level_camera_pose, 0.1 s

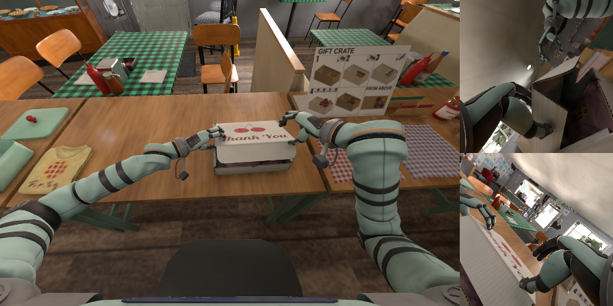R 167 335 304, -27 91 33, -34 -41 85, 45, tips 12 10 104, 17 68 105, 4 68 105. L -42 419 344, 58 66 47, -60 74 -30, 41, tips 13 -12 104, 18 -66 106, 3 -66 105. Base. Head 0 47. Camera 543, 0 82 57, 100 0 0
R542584326473591533466459585045t500500500i500500500m500500500 L490605336558566547440574470041t500500500i500500500m500500500 B500500500 E500500

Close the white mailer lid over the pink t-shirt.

R537583325479594528470466589046m500499500 L490605336558566547440574470026t500497500i500504500
